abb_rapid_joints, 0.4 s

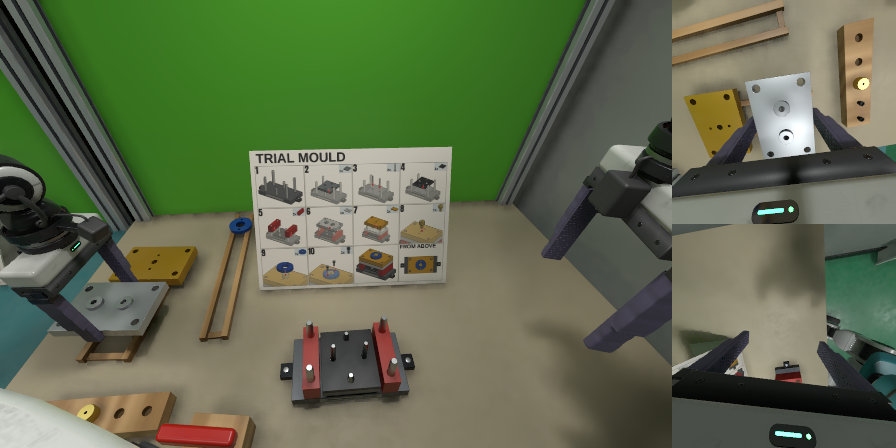R joints 112 38 -96 97 -72 95 -41, 461 -170 221, 0 0 -100, -99 -16 0, 128. L joints 75 110 -82 119 -89 81 -58, 260 513 76, 0 0 -100, -92 -39 0, 100. Torso joints 379. Base. Camera 149 33 508, 71 29 -64, 38 -93 0
T_ROB_R: MoveAbsJ [111.5,37.8,-96.0,96.6,-72.2,95.3,-40.7], vmax, fine, tool0;
T_ROB_R: g_MoveTo 128.0;
T_ROB_L: MoveAbsJ [74.5,110.3,-82.5,119.0,-88.9,81.5,-58.0], vmax, fine, tool0;
T_ROB_L: g_MoveTo 99.8;
Set_torso [379.0];
Set_base [0.0,0.0,0.0];

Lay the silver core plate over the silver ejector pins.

T_ROB_R: MoveAbsJ [111.5,37.9,-96.0,96.7,-72.3,95.2,-40.7], vmax, fine, tool0;
T_ROB_L: MoveAbsJ [75.0,102.7,-73.9,129.7,-86.6,89.2,-39.1], vmax, fine, tool0;
T_ROB_L: g_MoveTo 89.5;
